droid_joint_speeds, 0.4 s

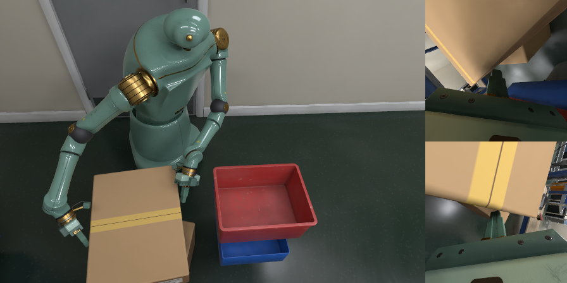R joints -15 36 48 67 120 -58 26, 307 -693 458, 70 -6 -71, 71 -3 70, 0. L joints 58 -18 -83 59 21 -42 88, 468 -298 460, 31 -67 -67, 31 74 -59, 0. Torso joints 41. Camera 886 -695 1582, -37 52 -77, 77 63 6

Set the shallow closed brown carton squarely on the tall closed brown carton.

[0.06, -0.01, -0.02, -0.09, 0.01, -0.02, -0.07, 1.00, -0.02, -0.02, -0.01, -0.07, -0.04, 0.06, -0.01, 1.00, 0.000]
